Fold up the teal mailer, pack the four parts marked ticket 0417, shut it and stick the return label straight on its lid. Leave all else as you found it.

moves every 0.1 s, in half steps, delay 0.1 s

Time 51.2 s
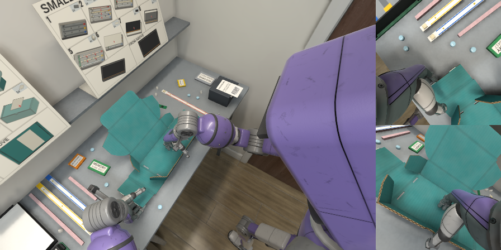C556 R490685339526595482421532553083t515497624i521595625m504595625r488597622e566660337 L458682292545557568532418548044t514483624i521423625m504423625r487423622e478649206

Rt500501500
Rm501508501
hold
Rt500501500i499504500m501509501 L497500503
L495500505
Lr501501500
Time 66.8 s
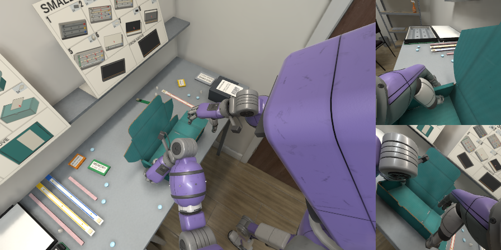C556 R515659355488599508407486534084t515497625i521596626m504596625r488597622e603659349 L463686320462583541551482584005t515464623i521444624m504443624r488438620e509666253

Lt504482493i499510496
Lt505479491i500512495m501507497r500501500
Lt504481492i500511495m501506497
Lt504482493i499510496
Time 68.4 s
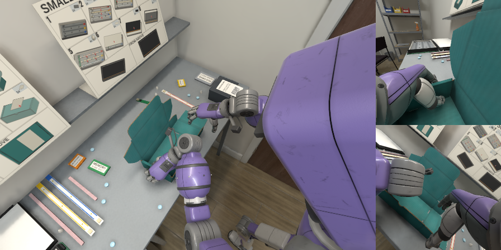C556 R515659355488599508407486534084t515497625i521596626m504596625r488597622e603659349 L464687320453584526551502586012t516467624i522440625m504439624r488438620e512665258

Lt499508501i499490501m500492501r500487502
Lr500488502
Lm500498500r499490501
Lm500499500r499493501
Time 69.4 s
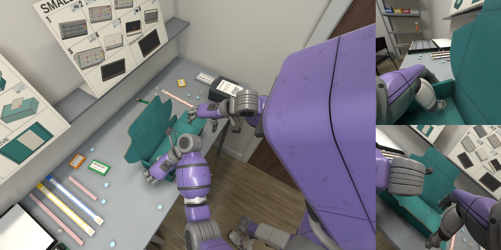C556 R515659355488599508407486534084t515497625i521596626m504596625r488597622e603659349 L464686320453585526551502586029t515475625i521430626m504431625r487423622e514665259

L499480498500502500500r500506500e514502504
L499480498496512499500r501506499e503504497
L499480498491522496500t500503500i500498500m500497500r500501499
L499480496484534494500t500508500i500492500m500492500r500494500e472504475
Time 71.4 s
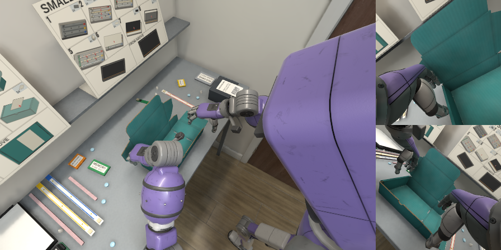C556 R515659355488599508407486534084t515497625i521596626m504596625r488597622e603659349 L464666319500600500590500456057t515490625i521417626m504417625r487416622e486655242

hold
L516522491
L530540487500498500500
L524542489
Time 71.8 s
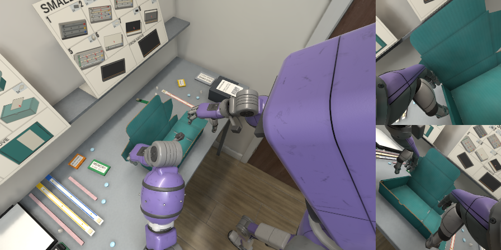C556 R515659355488599508407486534084t515497625i521596626m504596625r488597622e603659349 L467669318500600500590500456057t515490625i521417626m504417625r487416622e488658240

L508532498
L502530499
L500532500i500499500
L499534498
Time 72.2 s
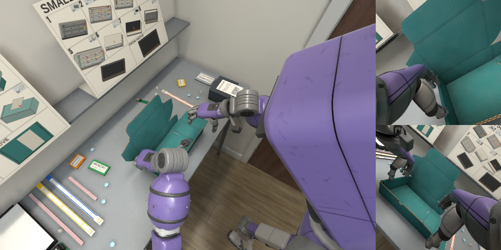C556 R515659354488599508407486534084t515497625i521596626m504596625r488597622e603659349 L469673317500600501590501457058t515490624i521417625m504417625r487416622e489659239

Li500499500
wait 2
Lt501498501
Li500498501
R497500503 Lt501497501
hold
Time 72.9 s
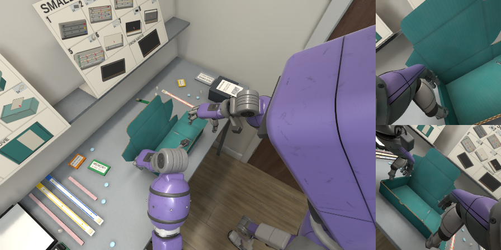C556 R515659354488599508407486534084t515497625i521596626m504596625r488597622e603659349 L469673317500600501590500457058t514491624i521418626m504417625r487416622e489659239

R495500504 Lt502497500
R495500504
R495500504
Li501497500
hold
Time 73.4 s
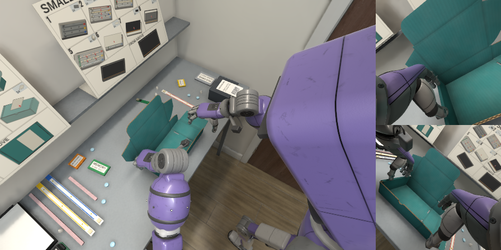C556 R515659355488599508407486534084t515497625i521596626m504596625r488597622e602659349 L469673317500600502590501457058t514490624i521417626m504417625r487416622e489660238

hold
L503504497t502497501
L505478495
L503450497
L506436498t499501500i499502500
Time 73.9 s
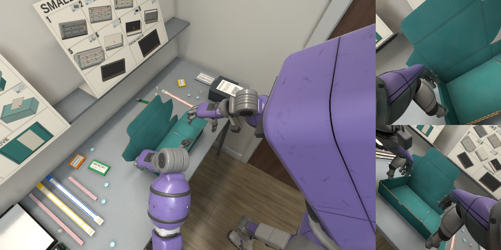C556 R514659355488599508407486534084t515497625i521596626m504596625r488597622e602659349 L469670316500600500590500457057t516488625i522414626m504417625r487416622e488658240

L506458498t499502500
hold
hold
hold
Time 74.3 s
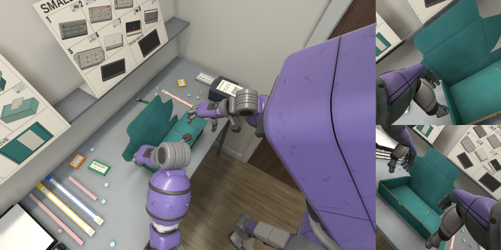C556 R514659355488599508407486534084t515497625i521596626m504596625r488597622e602659349 L470663316500600500590500457057t516489625i521416626m504417625r487416622e488656242

L500500500 B500500499
B496503493
B490510482
B484517468
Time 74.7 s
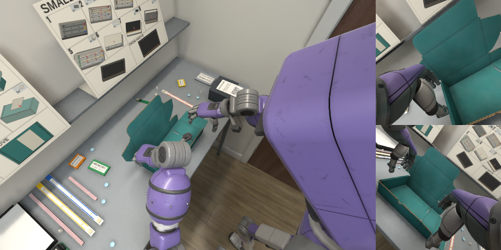C556 R517659355488599508408486536084t515497625i521596626m504596625r488597622e605659346 L472663317500600500589500455057t516489625i521416626m504417625r487416622e488656242

L500498494500500500500 B478524455
B473529446
B470533438
B468535434
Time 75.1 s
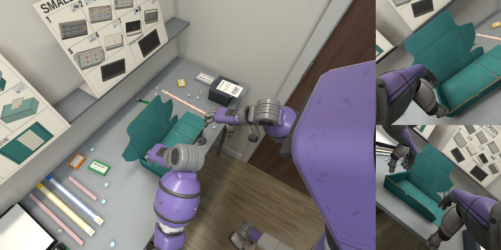C556 R535659347490599510414486550084t515497625i521596626m504596625r488597622e621659325 L485663316500600500581500442057t515489625i521416626m504417625r487416622e489656241

B467537432
B468536433
B470534436
B474530444
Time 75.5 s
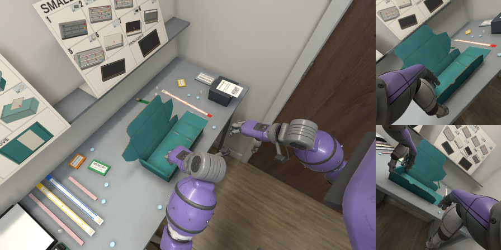C556 R556659333492599512426486566084t515497625i521596626m504596625r488597622e636659295 L501663313500600500568500427057t515489625i521416626m504417625r487416622e490656239

B477525453
B482518465
B489511477
B496505490
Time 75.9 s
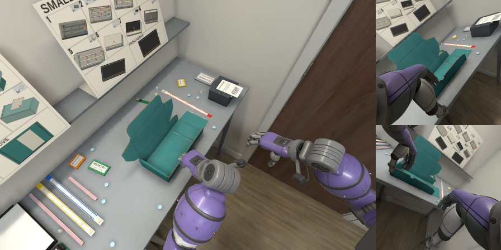C556 R567659323493599513434486574084t515497625i521596626m504596625r488597622e642659277 L509663310500600500559500420057t515489625i521416626m504417625r487416622e491656237

hold
hold
hold
L501500498
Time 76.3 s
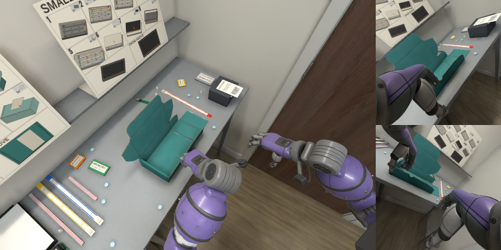C556 R567659324493599512434486574084t515497625i521596626m504596625r488597622e642659277 L510663311500600500559500419057t515489625i521416626m504417625r487416622e490656237

hold
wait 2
Rt500499500i500502499
Rt500491498i500511496m500506498r500503499
Rt500479493i500522490m500514495r500511496
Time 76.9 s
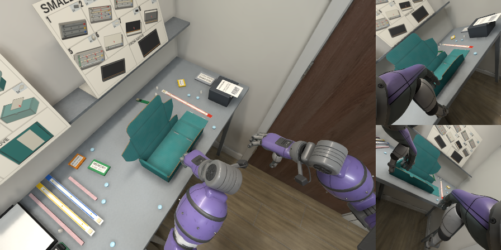C556 R567659324493599512434486574085t515497625i521597625m504596625r488597622e642659277 L510663310500600500559500419057t515489625i521416626m504417625r487416622e491656237

Rt501472485i500529484m500524489r500523490
Rt500476485i500520488m500524488r500526487
Rt500485488i500514490
Rm500512492r500510493
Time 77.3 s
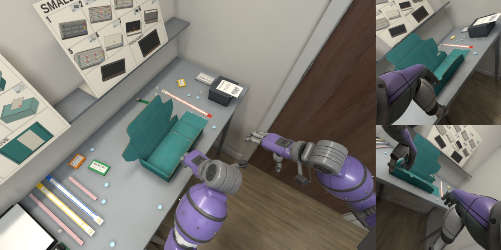C556 R567659323493599512434486574096t515468611i521625611m504622614r488621611e642659277 L510663310500600500559500419057t515489625i521416626m504417625r487416622e491656237

Rt500497496i500503497r500507495
Rr500505496
Rt500500499 L490502515501496502500t500496500i500505500m500506500r500506500
L470504542504488505500t500491500i500510500m500511500r500511500
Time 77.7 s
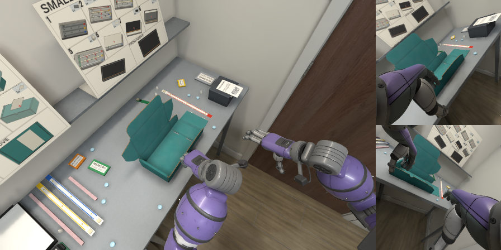C556 R567659323493599512434486574096t515463606i521630607m504630608r488630605e642659277 L510663311500600500559500419057t515489625i521416626m504417625r487416622e491656238

L455510561506482507500t500489500i500512500m500512500r500512500e486468523
L448518565506480507500t499491500i500505500m500505500r500505500e483466521
L448530557507480509500t499496500i500505500m500503500r500503500e496482516
L458548543507480509500t500498499m500502499e509500508
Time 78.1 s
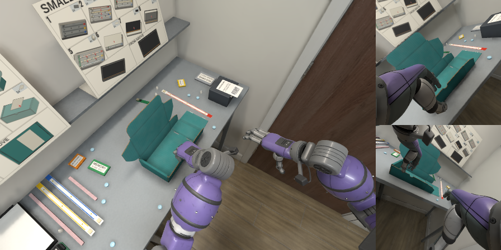C556 R567659324493599512434486574096t515464606i521630607m504630608r488631604e642659276 L500666323495600503569505428036t515479625i521427626m504428626r487427622e489650242

L474562526506484507500t501491498i500508499m500504499
L487570512t500499500i500501500m500501500r500501500
L497558503
L500528500
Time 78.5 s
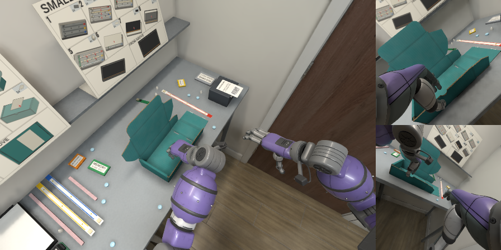C556 R567659324493599512434486574096t515464606i521630607m504630608r488631604e642659277 L495679328491600505575510434028t515474624i521432625m504431625r487429622e491654241

Lm500499500
hold
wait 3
R501500498
hold
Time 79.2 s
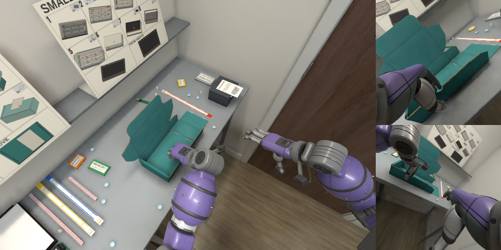C556 R567659323493599512434486574096t515464606i521630607m504630608r488631604e642659276 L495681328491599505575510434032t515477625i521430626m504430625r487429622e492654240

R501500498
hold
hold
Lt500495500i500504500m500503500r500503500
Lt500493500i500506500m500505500r500505500
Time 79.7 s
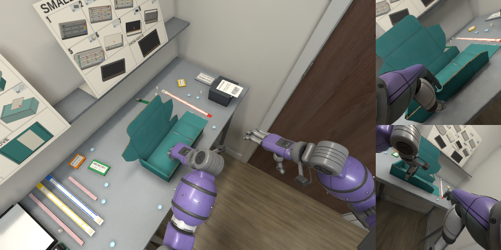C556 R567659323493599512434486574096t515464606i521630607m504630608r488631604e642659276 L495681328491599505575510434031t515476625i521430626m504430625r487430622e492654240

Li500506500r500505500
Lt500494500i500506500m500505500r500505500
Lt500494500i500506500m500505500r500505500
Lt500494500i500506500m500505500r500505500
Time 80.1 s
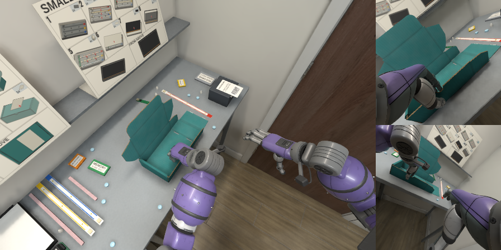C556 R567659323493599512434486574096t515464606i521630607m504630608r488631604e642659276 L495681328491599505575510434016t515468625i521438626m504436625r487436622e492654240

Lt500494500i500507500m500505500r500505500
Lt500494500i500507500m500505500r500505500
Lt500494499i500507499m500505500r500505500
Lt500494499i500506499m500505500r500506500
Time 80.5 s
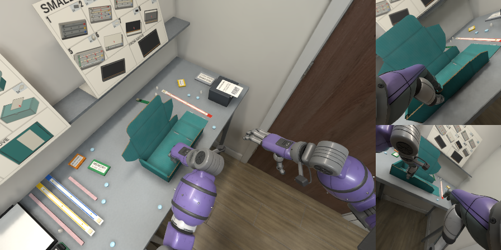C556 R567659323493599512434486574096t515464606i521630607m504630608r488631604e642659276 L495681328491599505575510434003t515462625i521445626m504442625r487442622e492654240

Lt500498499i500502499m500505500r500506500
Lm500505500r500505500
Lt500492497i500506498m500501499r500506500
Lt502480492i499513495m500503497
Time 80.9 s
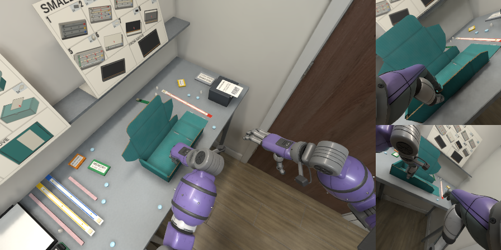C556 R567659323493599512434486574096t515464606i521630607m504630608r488631604e642659276 L495681328491599505575510434000t515462625i521446626m504448625r487449622e492654240

Lt503470486i498519492m501505496
L499500496t504468485i498521491m501506497
L486500479500502500500t503470485r501505497
L473500462500508500500t501469485i494518491r502508496
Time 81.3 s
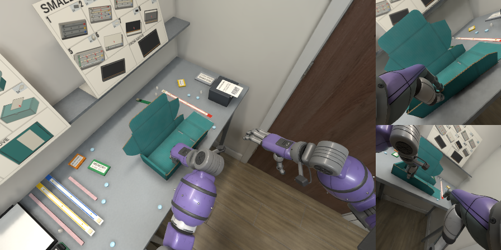C556 R568659323493599512434486574096t515464606i521630607m504630608r488631604e642659276 L494681326491599505574510434000t516459624i523447626m505447624r487449623e490655239

L469500451500518500500m500506497
L475500449500526500500i498520490
L478500459500532500500
L481500470499534498500i500522490r500503499e452492447
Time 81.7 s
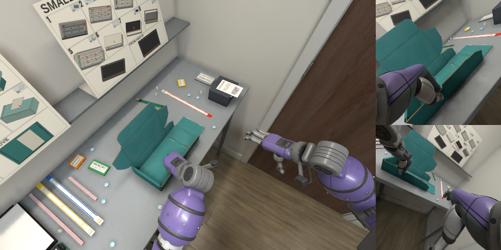C556 R567659323493599512434486574096t515464606i521630607m504630608r488631604e642659276 L488681316492599507562511422000t517459624i521446626m505448624r488453621e480657226

L484500480499536498500e454486457
L485500484500536500500
L484500488500536500500r501502499
L482500488500536500500
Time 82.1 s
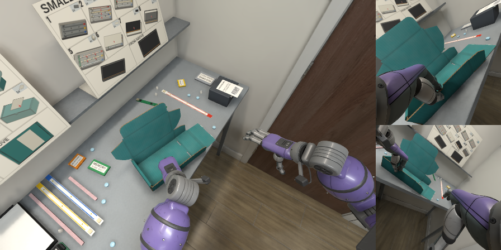C556 R567659323493599512434486574096t515464606i521630607m504630608r488631604e642659276 L485681313494599509539511409000t517459624i522446626m505449624r487453622e472654217

L482500488499536498500
L483500490499536498500
L481500493500536500500r501504498
L482500495500536500500
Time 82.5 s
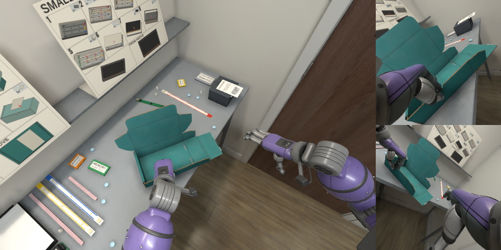C556 R567659323493599512434486574096t515464606i521630607m504630608r488631604e642659276 L481681311496599510513510401000t517459624i522446626m505448624r488452622e465650211

L480500495499536498500
L480500497499534498500
L483502499500536500500
L483500499500536500500
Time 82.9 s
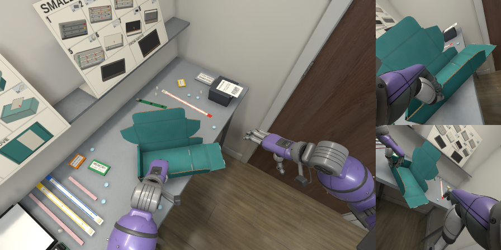C556 R567659323493599512434486574096t515464606i521630607m504630608r488631604e642659276 L478681310499599510487510401000t517459624i522446626m505449624r488453622e461645209

L482500501500536500500
L482500503500536500500t500471485i497523489m500504498
L483500505500536500500
L483500507500536500500
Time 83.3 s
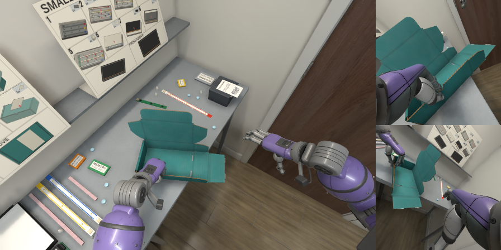C556 R567659323493599512434486574096t515464606i521630607m504630608r488631604e642659276 L474681311502599510462510408000t517459624i521445626m504449624r488453621e460642211

L486500508498536501500
L486500508500534500500
L491500505500522500500
hold
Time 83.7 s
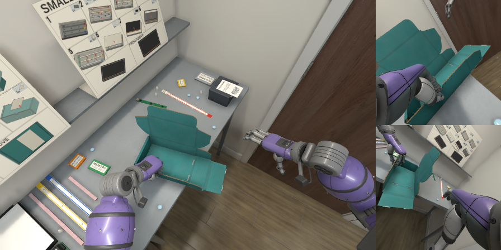C556 R567659323493599512434486574096t515464606i521630607m504630608r488631604e642659276 L471681312505599510442511419000t517458624i520445626m504449624r488454621e461640217

hold
L500500500t500471486r500502499
R498502499501502502500r500499501 L500500500500502500500
R485506492498512513500t500503503i500498502m500499501 L497500503500512500500
R470512482495524524500t500500501i501500500m501500500 L495500505500520500500
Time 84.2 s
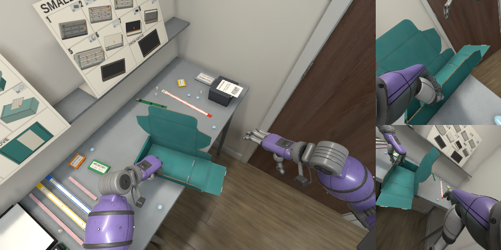C556 R567659323492599513435485575096t515464606i521630607m504630608r488630605e642661275 L471681312505599509441510420000t516459624i520445626m504449624r488454621e461640218

R464514477494530529500t500503502i500498501m500499500 L494500508500524500500t499471486r500501499
R464516477496530528500t500499500i500500501m500499501 L494500508500526500500
R464516477496530528500i500500501 L494500508501526502500
R462516477494530529500 L496500507501524502500
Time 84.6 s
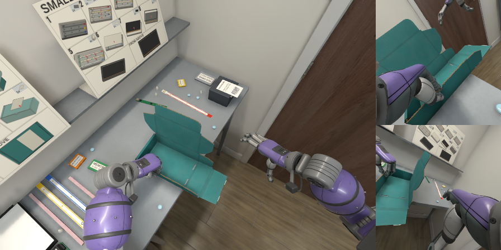C556 R559662318474596512457477587096t515465608i521628608m504629609r488630605e635670265 L470681314507599509427511432000t516459624i520445626m504449624r487453621e464638226

R462516477494530529500t500500499 L497500505500514500500
R462516477496530530500 Lt499478490i500518492m500503498
R462516476496530528500 L500496500t499492498i500506498m500501500r500501500
R461518474494532529500i500500499 L500494500t500501500i499500500m500499500r500499500
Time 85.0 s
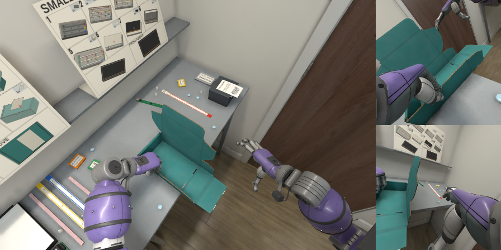C556 R550665314457589516483474595096t515465607i521629609m504629610r488630605e625677251 L469681315507599508422511438000t517459624i523445626m504448624r487453621e465637228

R462518476494530529500e470516440 Li496498500m500498500r500499500
R462518476496530530500e488508458 Lt499501499i499498500m500498500r500498500
R464518477496530528500e494504471 L500498500t499501499i499497500m500497500r500497500
R462518476494530529500e487504475 L501498502497500503500t499505499i499494499m500494500r500493500
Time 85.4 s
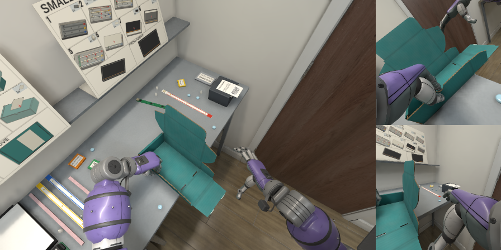C556 R541669309443578525511477597096t515465607i521629608m504629610r488630605e620680241 L469680315507599508422511438001t516461625i520443626m504446624r487450622e465636229

R460518476494530529500e483504478 L502498514487490512500t499511500i500489500m500488501r500486500
R459518474494530531500e480504483 L505502526476478519500t499515500i501486499m500487500r500481501
R462518476494530531500e478504488 L507500533472472525500t500517500i501485499m500481501r500480500
R462518476494530531500e473502491 L507502533470472525500t500518500i501484499m500485501r501481500
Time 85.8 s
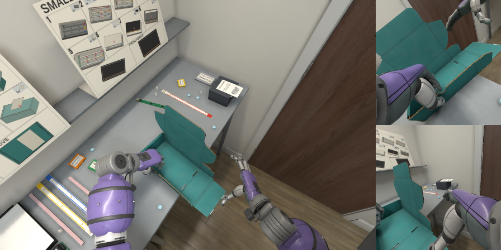C556 R533672304434566535536487592096t515465607i521629608m504629610r488630605e616680237 L469680318497600497428496430025t515473624i520431626m504434624r487434622e467633235

R459516474494530531500e468500497 L507500533470474525500t500518500i500483500m500483501r501486500
R462514477495528526500e466498504 L504504530472476525500t500519500i500482500m500482500r500482500
R475510486497518518500e476500505 L504516520482484518500t500514500i500487500m500484500r500485500
R490504495e490500503 L502526508m500491500r500489499
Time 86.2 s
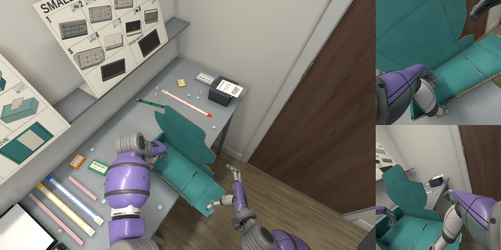C556 R524675299430554548556499583096t515465607i521629608m504629610r488630605e610680237 L470680323482595474445468423069t515495624i521410625m504412626r488413622e475626247

L500522500
L499510498
L500518500
L500530500
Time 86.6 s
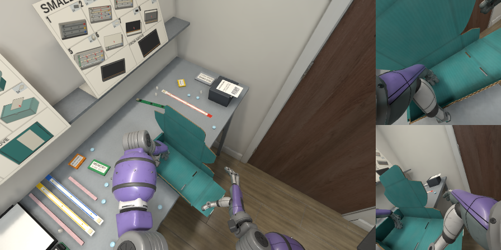C556 R524675299430553548557500582096t515465607i521629608m504629610r488630605e609680237 L470684323481594473446467422080t515501624i521406625m504406626r488405621e476628248

L500526500m500499500
L499526496i500497500m500497500
R499502504 Lt500497501
Lt500496501i500495500m500496500
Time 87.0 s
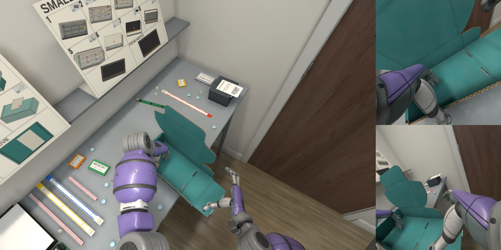C556 R524675299430553548556500583096t515465607i521629608m504629610r488630605e610680237 L471685324483595475446470421080t515504624i521409625m504409625r488405621e476628247

Lt500495501i500494500m499495500
L499524496t500494501m499495500
R497500505 Lt500493501i500493499m499495500
R498502507 Lt500493501i500492499m500495500
Lt500493501
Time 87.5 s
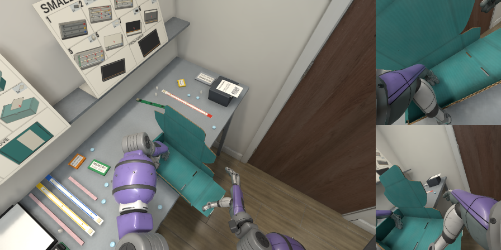C556 R524675299430553548556500583096t515465607i521629608m504629610r488630605e610680237 L471685324483595476446470421080t515503624i521409626m504407625r488405621e476628247

Lt500493501i500491499
Lt500493501i500491499m500495500
Lt500493501i500490498
R490508495500508500500
R474520476498520501500e455498475 Li500490498
